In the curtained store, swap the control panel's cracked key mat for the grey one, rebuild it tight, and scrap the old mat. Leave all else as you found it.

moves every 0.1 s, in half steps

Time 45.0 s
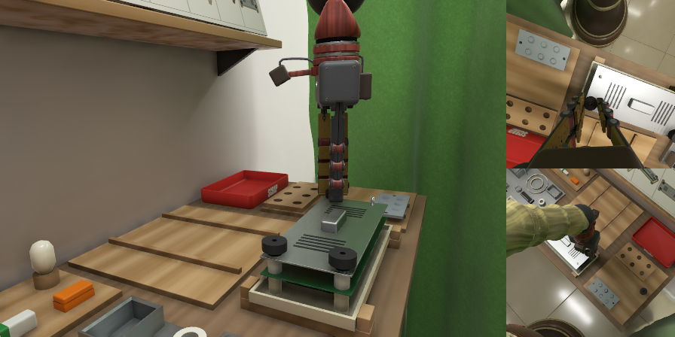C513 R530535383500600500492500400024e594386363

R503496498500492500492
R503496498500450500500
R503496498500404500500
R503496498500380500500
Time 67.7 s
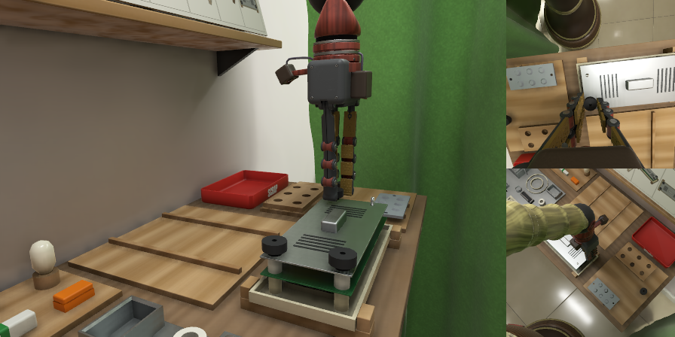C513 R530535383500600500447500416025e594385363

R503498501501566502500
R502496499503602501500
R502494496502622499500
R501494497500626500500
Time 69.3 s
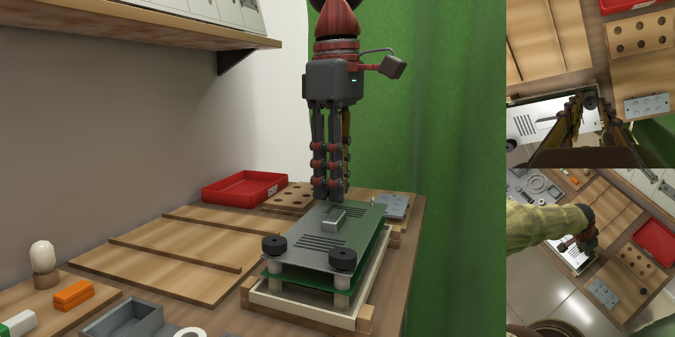C513 R530535383500600500568500573033e595385363

R502496499501626502500
R502498499500626500500
R502498499500626500500
R503496498500626500500
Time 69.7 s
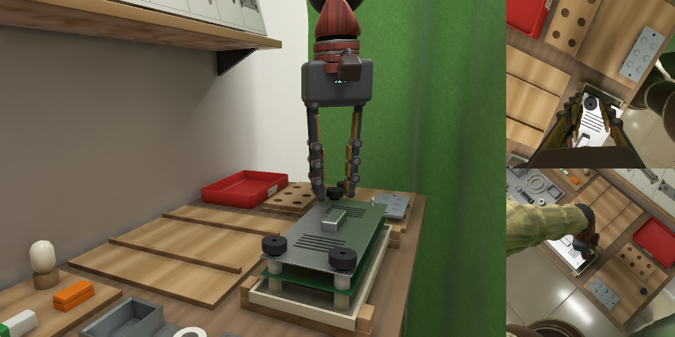C513 R530535383500600500600500493033e595385363

R503496498500628500500
R503496498502628499500
R502496499503626501500
R502496499503618501500
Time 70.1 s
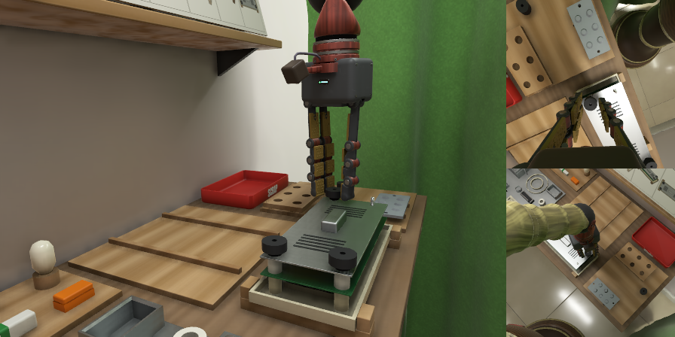C513 R530535383500600500556500417033e595385363

R503498498501576502500
R502498499500530500500
R502496499
R502496499500500500500
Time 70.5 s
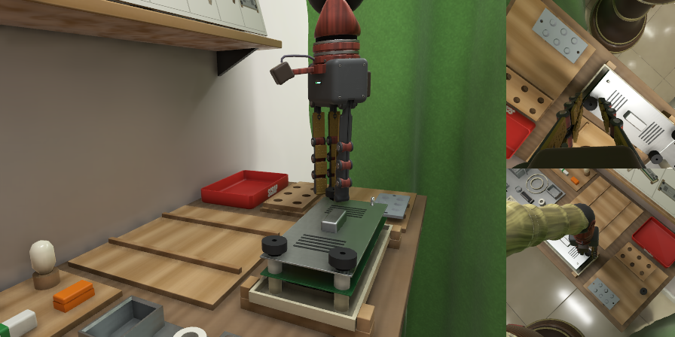C513 R530535383500600500525500403033e595386363

R503496498500500500489
hold
R502496499500496500500
R502496499501486502500
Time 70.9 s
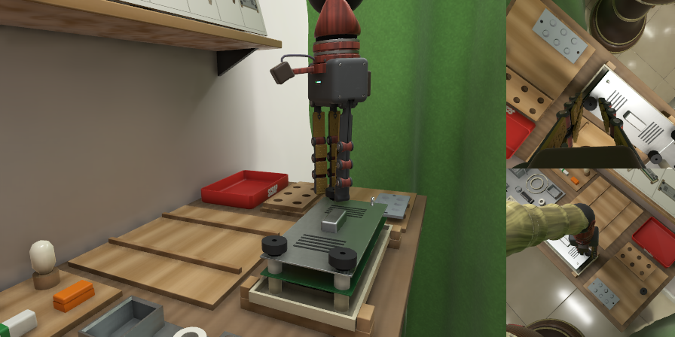C513 R530535383500600500526500403032e595385363

R502496499501470502500
R503496498500434500500
R502496499499398498500
R502496499497378499500
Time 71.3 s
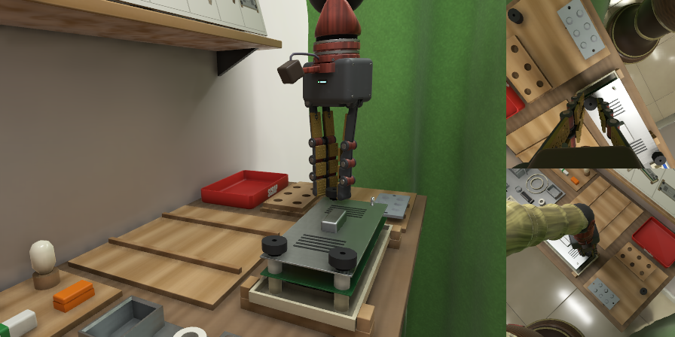C513 R530535383500600501564500423025e595385363

R502496499498374501500
R503496498498374501500
R503496498500374500500
R503498498500372500500
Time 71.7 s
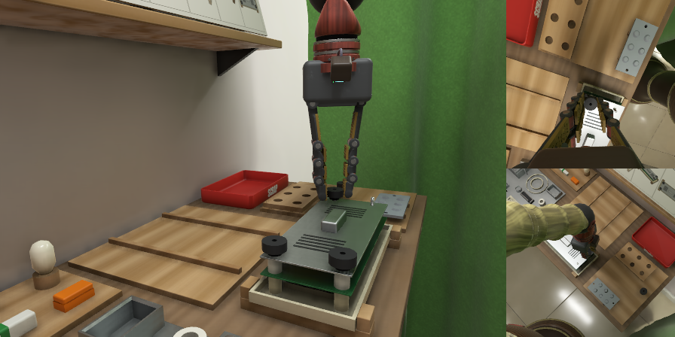C513 R530535383500600500600500491024e595385363

R502498499500372500500
R502498499499374498500
R502498499499374498500
R503498498497374499500
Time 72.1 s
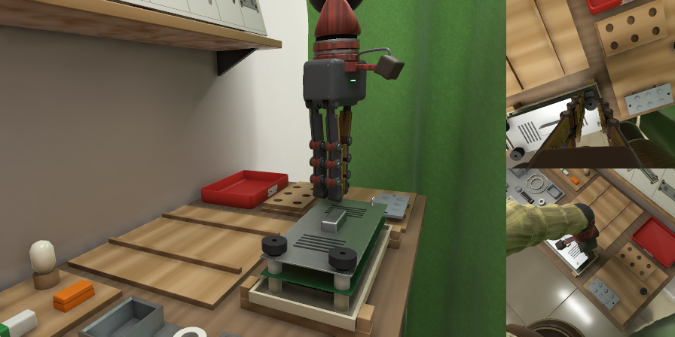C513 R530535383500600500561500580024e595385363

R503498498498372501500
R503498498500372500500
R503498498500374500500
R502498499500374500500
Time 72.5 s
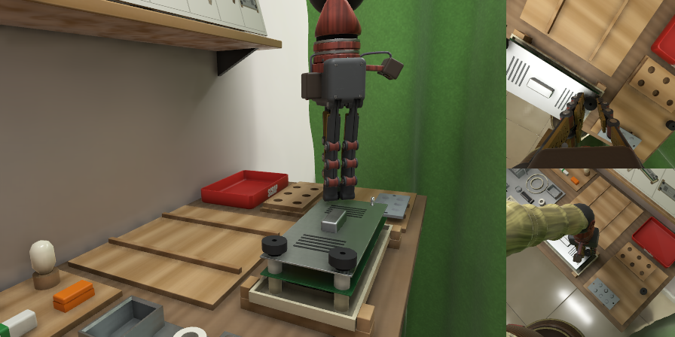C513 R530535383500600500475500597024e595385363

R502498499500374500500
R502498499500372500500
R502498499499372498500
R502498499499374498500
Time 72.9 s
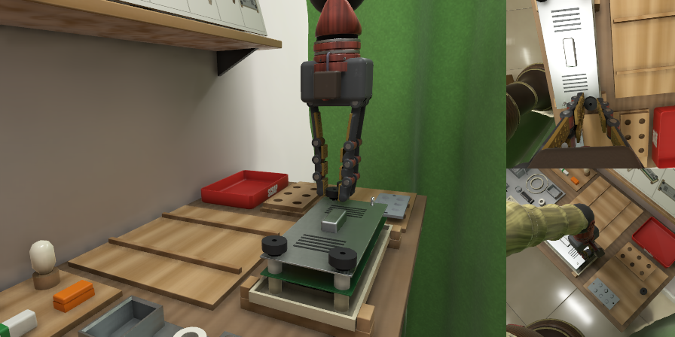C513 R530535383500600500409500541024e595385363

R502498499500374500500
R502498499498374501500
R502498499498372501500
R502498499498372501500
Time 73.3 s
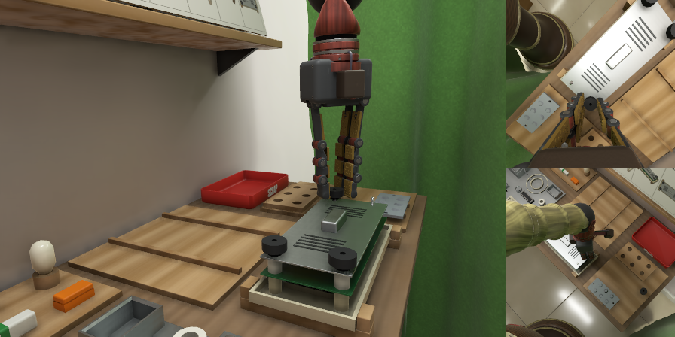C513 R530535383500600500411500454024e594385363

R502498499498382501500
R502494499500424500500
R503492498501470502500
R503492498
